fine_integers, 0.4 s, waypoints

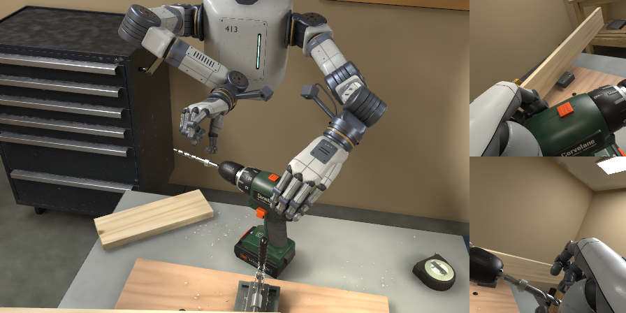R 547 -16 194, 75 -4 -66, 61 -36 71, 26, tips 16 18 107, 16 74 108, 7 44 74, -10 40 66, -21 39 59. L 658 176 187, 6 -32 -95, -88 44 -20, 53, tips 16 -9 124, 21 -78 125, 4 -77 126, -12 -77 121, -28 -88 110. Camera 1314 176 738, -81 -12 -58, -17 98 3
54683,-1563,19392,20600,13869,8947,2582,1642,1819,10736,1644,7435,10795,661,4367,7399,-972,4011,6617,-2097,3899,5936,65786,17593,18694,15398,-25688,4655,5305,1570,-948,12440,2112,-7805,12537,405,-7699,12550,-1249,-7676,12148,-2772,-8764,10973

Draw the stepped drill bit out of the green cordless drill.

55655,-1515,18422,20688,13906,8933,1914,1639,2259,10573,1732,7004,10660,619,4319,7474,-978,4019,6595,-2097,3899,6036,65752,17579,18748,15374,-25701,4653,3868,1493,-4053,11843,2090,-6084,12158,385,-6716,12245,-1211,-7191,12064,-2783,-8874,10970
